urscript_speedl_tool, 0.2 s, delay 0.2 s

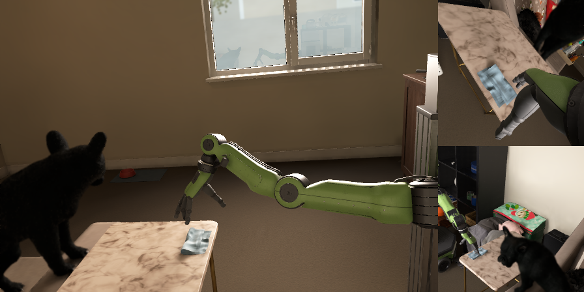R -97 549 1086, 23 97 5, -93 24 -29, 96, tips 15 -13 123, 22 116 120, 4 110 125, -17 140 103. Camera 1221, -3 29 96, 99 10 0

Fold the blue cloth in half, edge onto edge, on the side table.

speedl(in_tool([-0.042, 0.058, 0.036, -0.61, -0.01, -0.08]), a=5)
rq_move(0)
set_thumb([0.000, 0.000, 0.000])
set_index([0.000, 0.000, 0.000])
set_middle([0.000, 0.000, 0.000])
set_ring([0.000, 0.000, 0.000])
